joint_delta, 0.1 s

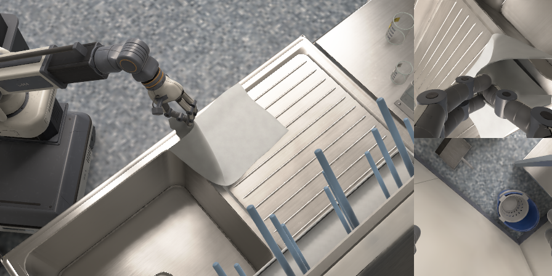R joints -18 109 225 0 -109 -72, 629 23 1023, 0 0 -100, 0 100 0, 126, tips 0 -75 146, 12 74 147, -12 74 147. L joints 82 120 133 9 -85 6, 176 778 1138, 24 54 -80, 0 -83 -56, 0, tips 0 9 145, 12 0 146, -12 -4 146. Torso joints 548. Camera 808 888 2418, -41 -4 -91, -9 100 0

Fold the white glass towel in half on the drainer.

Lt500495498i500503499m500505498
